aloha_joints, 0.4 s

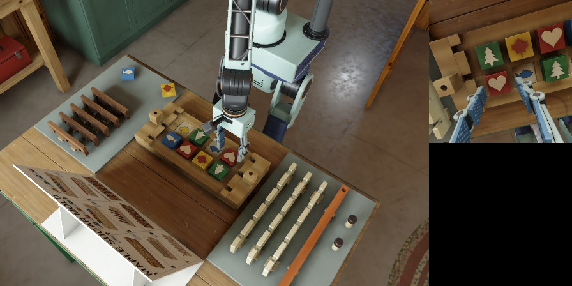R joints -8 27 16 120 -13 35 33, 413 151 79, 0 0 -100, 0 -100 0, 60. Torso joints 406. Base. Camera 935 483 999, -46 -34 -82, -61 79 1
[-0.142, 0.463, 0.276, 2.097, -0.221, 0.610, 0.576, 0.43, 0.406, 0.000, 0.000, 0.000]

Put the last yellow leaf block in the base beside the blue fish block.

[-0.001, 0.332, 0.251, 2.222, -0.145, 0.601, 0.510, 0.43, 0.405, 0.000, 0.000, 0.000]
